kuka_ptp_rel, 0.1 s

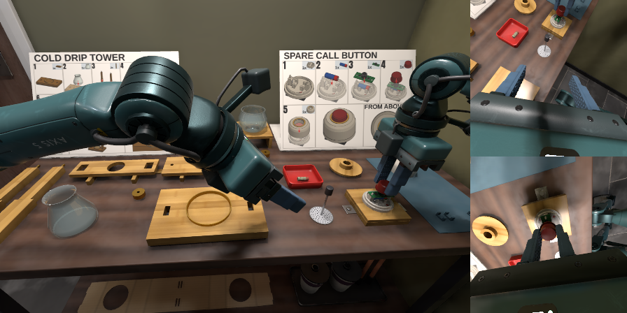R joints -40 125 41 103 -66 80 -56, 438 -324 72, 0 0 -100, -100 0 0, 26. L joints 94 26 -72 122 -99 65 -149, 363 -80 148, 25 -66 -71, -94 -34 0, 78. Torso joints 156. Base. Camera 118 -4 363, 83 -4 -56, -4 -100 0

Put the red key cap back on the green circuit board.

R: PTP_REL {A1 -1.19, A2 -0.64, A3 1.19, A4 0.18, A5 -0.92, A6 0.28, A7 0.40}
R: GRIP(21.7)
L: PTP_REL {A1 -0.23, A2 0.03, A3 -0.22, A4 0.15, A5 -0.37, A6 -0.15, A7 0.08}
SET_torso({t1 2.3})
